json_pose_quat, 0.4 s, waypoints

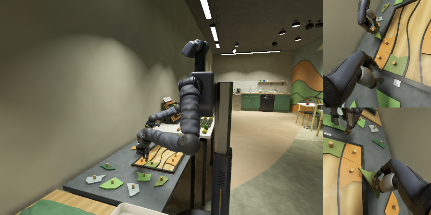R 466 10 880, 0 0 -100, 53 85 0, 2, tips 15 35 125, 16 59 126, 7 44 65, -10 42 58, -22 41 52. L 353 205 875, 1 -1 -100, -73 68 -1, 18, tips 15 -24 125, 15 -70 126, 7 -44 69, -10 -41 63, -22 -40 56. Base. Camera -122 1166 1354, 35 -93 -14, -94 -35 0
{"right": {"position": [0.466, 0.010, 0.880], "rotation": [0.002, 0.277, 0.961, -0.001], "gripper": 0.002, "thumb": [0.015, 0.035, 0.125], "index": [0.016, 0.059, 0.126], "middle": [0.007, 0.044, 0.065], "ring": [-0.010, 0.042, 0.058], "little": [-0.022, 0.041, 0.052]}, "left": {"position": [0.353, 0.205, 0.875], "rotation": [0.001, -0.398, 0.917, -0.005], "gripper": 0.018, "thumb": [0.015, -0.024, 0.125], "index": [0.015, -0.070, 0.126], "middle": [0.007, -0.044, 0.069], "ring": [-0.010, -0.041, 0.063], "little": [-0.022, -0.040, 0.056]}, "base": [0.000, 0.000, 0.000]}

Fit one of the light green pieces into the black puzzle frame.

{"right": {"position": [0.387, -0.012, 0.880], "rotation": [-0.021, 0.377, 0.926, -0.012], "gripper": 0.000, "thumb": [0.016, 0.044, 0.122], "index": [0.017, 0.050, 0.123], "middle": [0.007, 0.045, 0.065], "ring": [-0.011, 0.042, 0.057], "little": [-0.021, 0.041, 0.052]}, "left": {"position": [0.401, 0.320, 0.875], "rotation": [0.003, -0.704, 0.710, 0.000], "thumb": [0.015, -0.023, 0.125], "middle": [0.006, -0.043, 0.073], "ring": [-0.010, -0.040, 0.065], "little": [-0.021, -0.040, 0.059]}}
